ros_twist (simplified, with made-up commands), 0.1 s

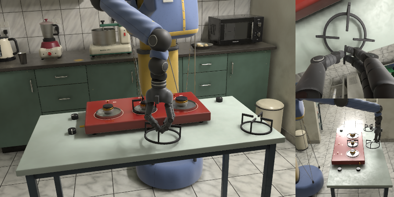R 917 -482 86, 0 0 -100, 60 80 0, 0, tips 0 -11 176, 15 12 178, -15 11 177. Base. Camera 1953 -950 632, -87 35 -34, 39 92 -5

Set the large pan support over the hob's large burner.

twist: {linear: {x: -0.006, y: -0.003, z: 0.030}, angular: {x: 0.00, y: 0.00, z: 0.00}}
gripper: {position: 0.000}
thumb: {thumb_x: 0.000, thumb_y: 0.000, thumb_z: 0.000}
index: {index_x: 0.000, index_y: 0.000, index_z: 0.000}
middle: {middle_x: 0.000, middle_y: 0.000, middle_z: 0.000}
cmd_vel: {linear: {x: 0.000, y: 0.000}, angular: {z: 0.00}}
